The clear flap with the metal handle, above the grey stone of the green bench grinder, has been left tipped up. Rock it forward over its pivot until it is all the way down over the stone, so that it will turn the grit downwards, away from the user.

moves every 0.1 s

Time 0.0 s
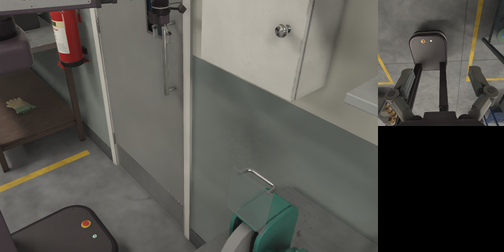C534 R477619565500600499564499423070e453571557

R500500500500500500460
R501500492500502499460
R504500479499504498460
R506500466499506496460
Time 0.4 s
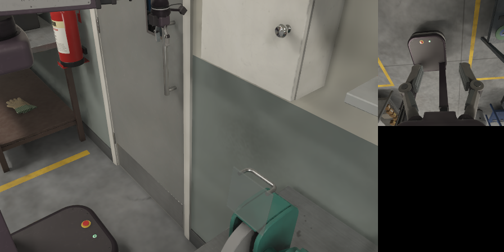C534 R478619559502600499561497420042e452571553

R508499455499509494470
R510499449499510494500
R511499448498510494500
R511499449498510494500
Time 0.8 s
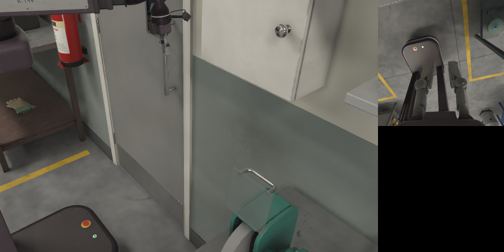C534 R483619536511599496548491412020e452571537

R511498449498511494500
R512498449498511493500
R512498450498510493500
R513498450498511494500
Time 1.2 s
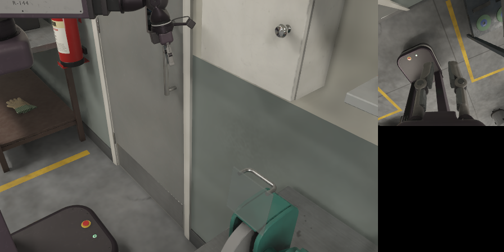C534 R488618514520598492532486406020e452571520

R514497450497511494500
R514497449497511493500
R513496449498511493500
R513496450498511493500
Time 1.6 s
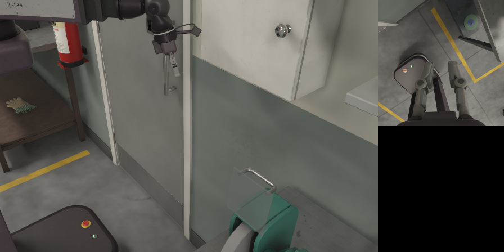C534 R492617494526595486516482403020e454571505

R514495450497511492500
R515495450497511493500
R515495449498512493500
R516495449498512493500
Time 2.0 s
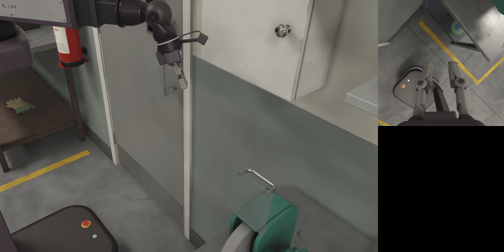C534 R499615469534591477495478403020e457571489

R516494450498512493500
R517494451498512492500
R517494451497512492500
R517494451497513492500
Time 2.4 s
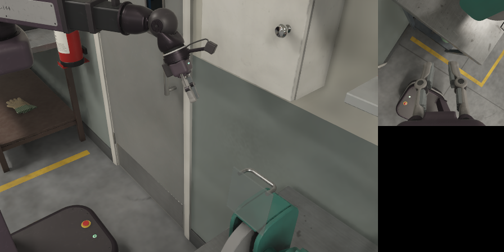C534 R506612446539586468475477406020e462571474

R517493451498513492500
R517493451498513492500
R518493452498513492500
R519492452498514492500
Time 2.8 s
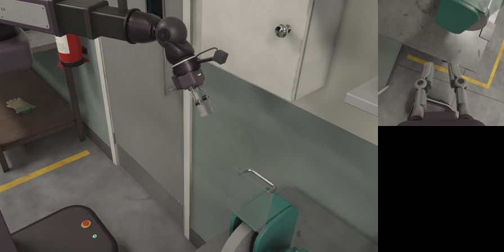C534 R513609425542580458454479414020e469571459

R519492452497514492500
R519492452497514492500
R519491452498515491500
R519491456498514491500
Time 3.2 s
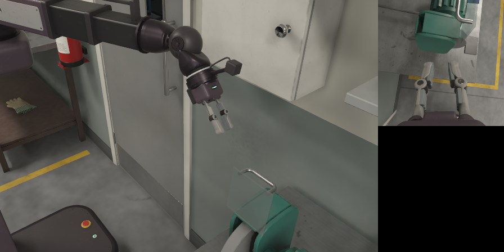C534 R521606403541573446434484427020e478571445

R517492463498512492500
R513494472498510494500
R509495481498507496500
R505497489499504497500
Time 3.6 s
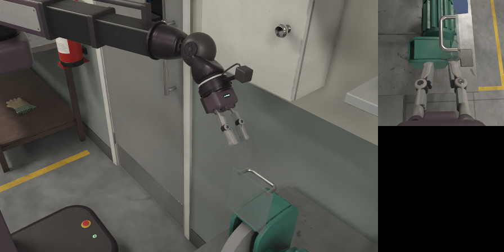C534 R526604392539569439423488437020e485571436

R502499496500502499500
hold
hold
R508496489497499498500
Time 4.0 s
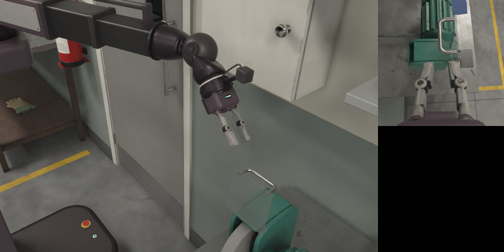C534 R526603391539568438423488438020e485571435

R517492477495499496500
R524490468494499495500
R526488466493499494500
R521490473494499495500
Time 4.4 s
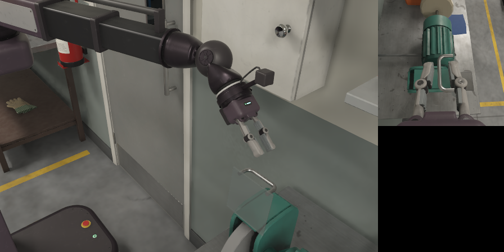C534 R536599377545559433423488437020e492571425

R513493483496499497500
R506496493
hold
R500499500
hold
R500500500
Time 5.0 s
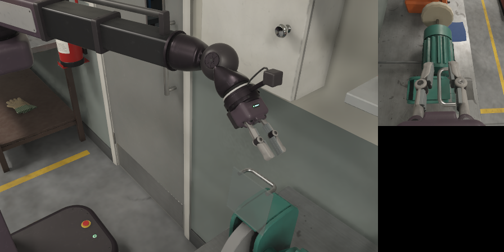C534 R539597374547556432423488437020e495571422

R500504500e500505500
R500512500e500513500
R500520500e500519500
R500526500e501522499
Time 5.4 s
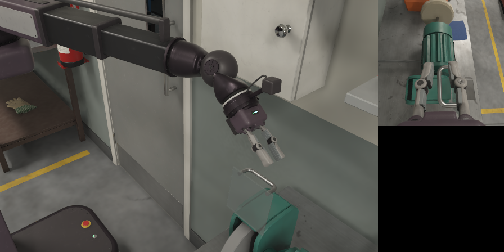C534 R539601374547557432423488437020e495576422

R500528500e501522498
R500526500e501522499
R500524501e500522500
R500520501e499521501
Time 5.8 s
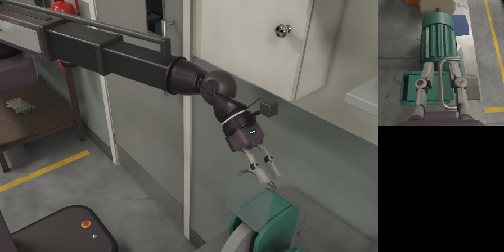C534 R539613374546558433423488437020e495586421

R500513500e499515501
R501504500
hold
hold
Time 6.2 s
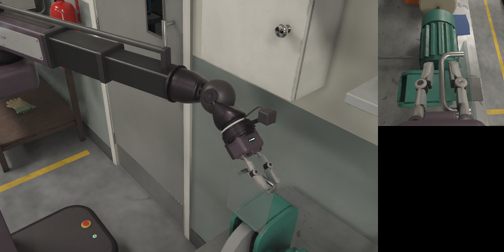C534 R539616374547556432423488437020e495590422

hold
hold
R500500500500500500487
hold
hold
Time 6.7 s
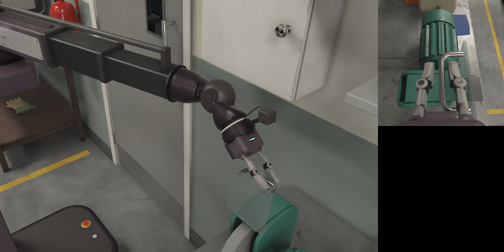C534 R539616374547556432423488437014e495589422

hold
hold
hold
R499499499500499498497
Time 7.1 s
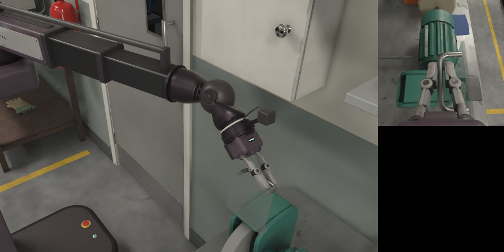C534 R538616374547556432423488437008e495589422

R494496495500499496505
R484494487500499493500
R474493479501499491500
R469498475505499492500
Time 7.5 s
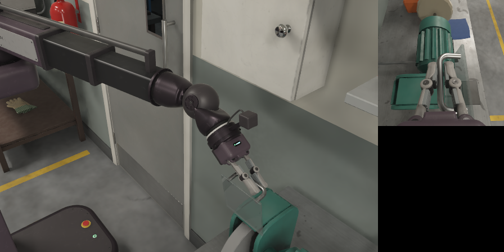C534 R531614368553552433422498437008e487589417

R468505474508500495500
R471511476512499498500
R474516479515499500500
R479519483516498503500
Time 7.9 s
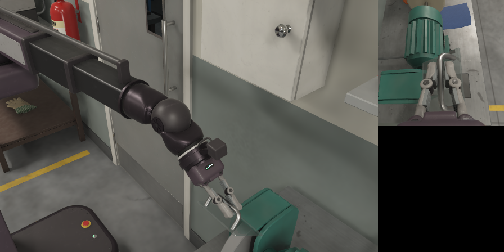C534 R519619358555563445423512437008e475590404

R484519487516497505500
R488518490516498506500
R490517493516497507500
R493515495514497507500
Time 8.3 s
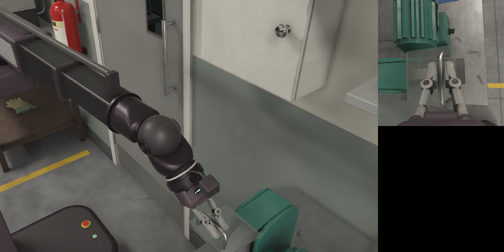C534 R514627354551578465425521438008e471590392

R495512497512497506500
R497509498510497505500
R498507499508498504500
R498505500506498504500
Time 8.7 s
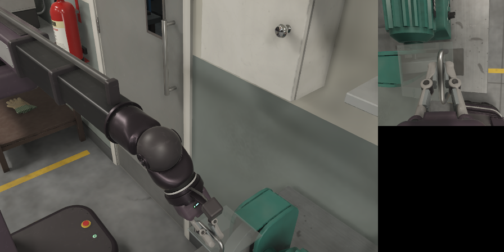C534 R512631353546586478425525438008e472590383

R499504500505498503500
R499503501504499503500
R500503501504499503500
R500503501503499503500
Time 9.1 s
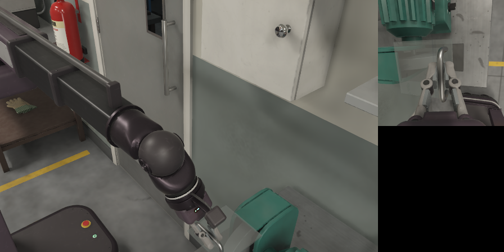C534 R512632353543589484426525438007e474589380

hold
hold
hold
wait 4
R500500500500500500515
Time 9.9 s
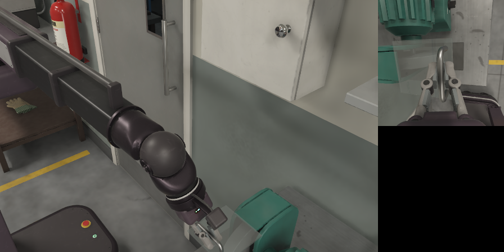C534 R512633353543589485426525438007e474590380

R500500500500500500514
hold
hold
R501499500499500500521
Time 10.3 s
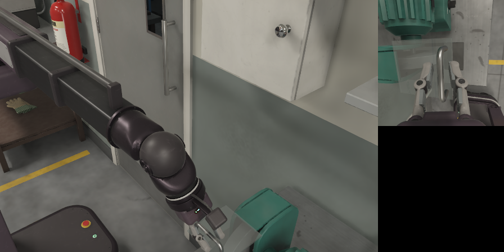C534 R512633353543589485426525438021e474590380

R499497501496501498500
R496494502493502495540
R494490505490503493540
R492488507488504492530
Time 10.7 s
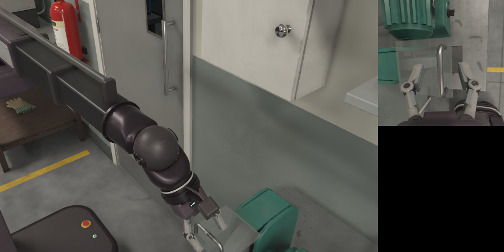C534 R510630354548584475425524438052e470590386

R490486509487504492500
R488484511487504492500
R486483514487504492500
R484482516486503491500
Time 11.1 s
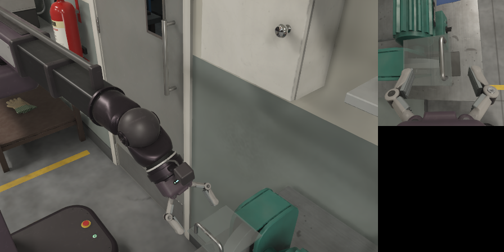C534 R505623359555572457424521438070e461589399

R481481520486503491500
R478481523487503492500
R480482521489503494500
R484486517492502495500
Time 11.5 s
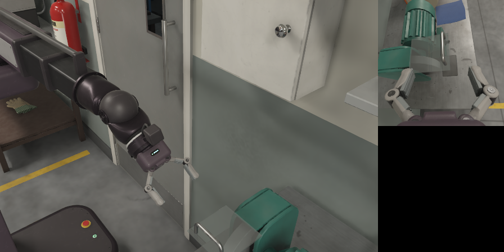C534 R496615368560555442424517438070e449589415

R491492510495501497500
R497498504
hold
R501500500
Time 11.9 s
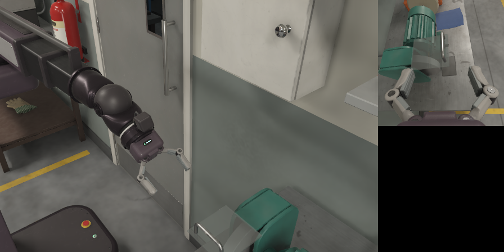C534 R493613371561551439424517438070e446589419

hold
hold
hold
hold
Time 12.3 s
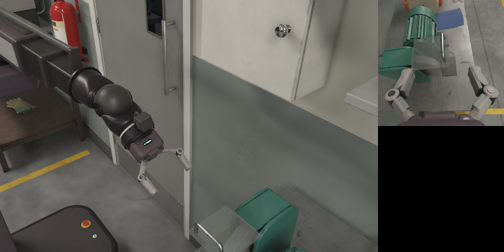C534 R493613371561551439424517438070e446589419

hold
hold
hold
hold
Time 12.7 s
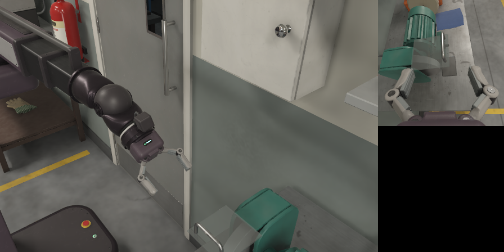C534 R493613371561551439424517438070e446589419

done
